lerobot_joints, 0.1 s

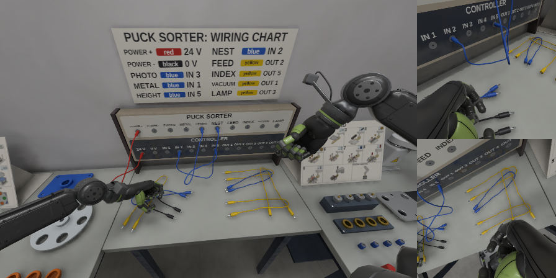R joints 121 90 -95 116 119 -90 106, 351 -298 330, -4 87 -49, 37 -44 -82, 14, tips 17 27 106, 17 67 108, 7 43 74, -10 40 66, -21 40 59. L joints 74 48 -93 101 99 -35 17, 452 64 84, -34 -41 -85, -81 59 3, 14, tips 17 -26 106, 17 -68 108, 6 -43 74, -10 -40 66, -21 -39 60. Torso joints 470. Base. Head -17 36. Camera 106 -27 605, 77 -24 -59, -29 -96 0
{"right_j1.pos": 120.9, "right_j2.pos": 89.6, "right_j3.pos": -94.9, "right_j4.pos": 116.0, "right_j5.pos": 118.8, "right_j6.pos": -90.0, "right_j7.pos": 105.8, "right_grip.pos": 14, "right_thumb_x.pos": 17.1, "right_thumb_y.pos": 26.5, "right_thumb_z.pos": 106.3, "right_index_x.pos": 17.3, "right_index_y.pos": 67.1, "right_index_z.pos": 107.9, "right_middle_x.pos": 6.6, "right_middle_y.pos": 43.2, "right_middle_z.pos": 73.7, "right_ring_x.pos": -9.9, "right_ring_y.pos": 40.0, "right_ring_z.pos": 65.7, "right_little_x.pos": -21.2, "right_little_y.pos": 39.5, "right_little_z.pos": 59.0, "left_j1.pos": 74.2, "left_j2.pos": 47.5, "left_j3.pos": -93.5, "left_j4.pos": 100.7, "left_j5.pos": 98.6, "left_j6.pos": -34.5, "left_j7.pos": 16.9, "left_grip.pos": 14, "left_thumb_x.pos": 16.8, "left_thumb_y.pos": -26.5, "left_thumb_z.pos": 106.3, "left_index_x.pos": 17.2, "left_index_y.pos": -67.6, "left_index_z.pos": 107.7, "left_middle_x.pos": 6.0, "left_middle_y.pos": -43.2, "left_middle_z.pos": 74.4, "left_ring_x.pos": -9.6, "left_ring_y.pos": -39.9, "left_ring_z.pos": 66.3, "left_little_x.pos": -21.5, "left_little_y.pos": -39.1, "left_little_z.pos": 59.9, "t1.pos": 470.5, "forward.pos": 0.0, "left.pos": 0.0, "turn_left.pos": 0.0, "pan.pos": -17.0, "tilt.pos": 35.9}

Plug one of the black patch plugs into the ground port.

{"right_j1.pos": 120.9, "right_j2.pos": 89.6, "right_j3.pos": -94.9, "right_j4.pos": 116.0, "right_j5.pos": 118.8, "right_j6.pos": -89.9, "right_j7.pos": 105.8, "right_grip.pos": 14, "right_thumb_x.pos": 17.1, "right_thumb_y.pos": 25.8, "right_thumb_z.pos": 105.9, "right_index_x.pos": 17.3, "right_index_y.pos": 67.2, "right_index_z.pos": 107.9, "right_middle_x.pos": 6.6, "right_middle_y.pos": 43.5, "right_middle_z.pos": 73.1, "right_ring_x.pos": -10.0, "right_ring_y.pos": 40.4, "right_ring_z.pos": 65.5, "right_little_x.pos": -20.9, "right_little_y.pos": 39.5, "right_little_z.pos": 59.1, "left_j1.pos": 68.2, "left_j2.pos": 45.8, "left_j3.pos": -92.2, "left_j4.pos": 97.2, "left_j5.pos": 101.4, "left_j6.pos": -32.7, "left_j7.pos": 6.0, "left_grip.pos": 14, "left_thumb_x.pos": 16.9, "left_thumb_y.pos": -26.8, "left_thumb_z.pos": 106.3, "left_index_x.pos": 17.1, "left_index_y.pos": -66.8, "left_index_z.pos": 107.7, "left_middle_x.pos": 5.9, "left_middle_y.pos": -43.3, "left_middle_z.pos": 74.1, "left_ring_x.pos": -9.7, "left_ring_y.pos": -39.9, "left_ring_z.pos": 65.7, "left_little_x.pos": -20.7, "left_little_y.pos": -39.0, "left_little_z.pos": 59.1, "t1.pos": 470.5, "forward.pos": 0.1, "left.pos": 0.0, "turn_left.pos": 0.0, "pan.pos": -17.0, "tilt.pos": 35.9}
